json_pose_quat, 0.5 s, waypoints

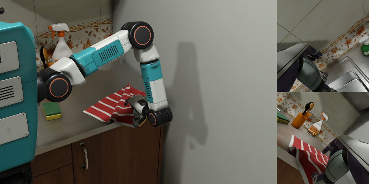R 145 -552 50, 58 0 -82, 82 0 58, 36, tips 15 10 122, 15 85 122, 6 36 87, -9 31 78, -18 32 70. L 562 -98 309, 0 0 -100, -100 0 0, 93, tips 15 10 122, 21 -103 119, 4 -105 123, -13 -106 119, -28 -102 98. Camera -1085 205 1086, 70 -46 -54, -53 -85 3
{"right": {"position": [0.145, -0.552, 0.050], "rotation": [0.213, 0.675, 0.673, 0.214], "gripper": 0.036, "thumb": [0.015, 0.010, 0.122], "index": [0.015, 0.085, 0.122], "middle": [0.006, 0.036, 0.087], "ring": [-0.009, 0.031, 0.078], "little": [-0.018, 0.032, 0.070]}, "left": {"position": [0.562, -0.098, 0.309], "rotation": [0.000, -0.707, 0.707, 0.000], "gripper": 0.093, "thumb": [0.015, 0.010, 0.122], "index": [0.021, -0.103, 0.119], "middle": [0.004, -0.105, 0.123], "ring": [-0.013, -0.106, 0.119], "little": [-0.028, -0.102, 0.098]}}

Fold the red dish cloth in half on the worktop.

{"right": {"position": [0.225, -0.569, 0.074], "rotation": [0.213, 0.675, 0.674, 0.213], "thumb": [0.015, 0.009, 0.122], "ring": [-0.009, 0.031, 0.077], "little": [-0.017, 0.033, 0.070]}, "left": {"position": [0.563, -0.097, 0.309]}}
